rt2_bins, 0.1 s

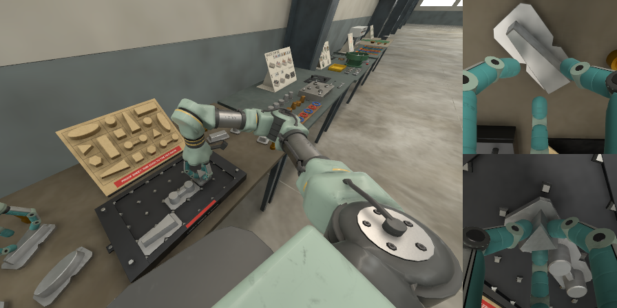R 460 -154 46, 0 0 -100, -70 71 0, 18, tips 0 -17 146, 14 8 146, -16 9 146. L 550 366 34, 0 0 -100, 68 73 0, 47, tips 0 32 146, 27 -16 147, -27 -16 146. Base. Camera 96 -44 493, 61 -40 -69, -55 -84 0

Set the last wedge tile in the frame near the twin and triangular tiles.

0 128 128 128 128 128 128 215 128 128 128 128 128 128 128 128 128 128 128 128 128 128 128 171 128 128 128 128 128 128 128 128 128 128 128 128
